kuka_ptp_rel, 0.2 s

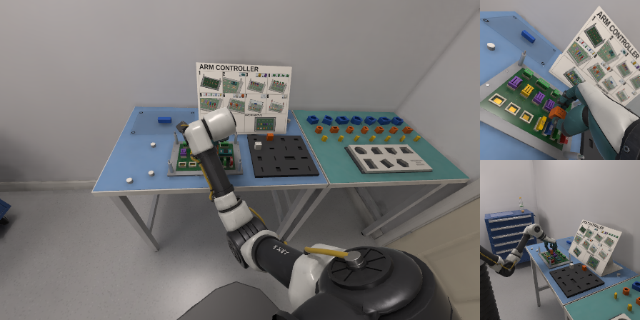R joints 37 4 102 -14 -96 23, 576 -305 85, 2 -1 -100, 87 -49 2, 14, tips 14 32 124, 23 61 125, 6 61 125, -10 43 56, -22 42 51. Torso joints 221. Base. Head -36 40. Camera 135 -53 574, 51 -45 -73, -58 -81 9

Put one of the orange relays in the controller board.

PTP_REL {A1 0.70, A2 -4.86, A3 -1.25, A4 -4.82, A5 0.81, A6 -0.75}
GRIP(0.1)
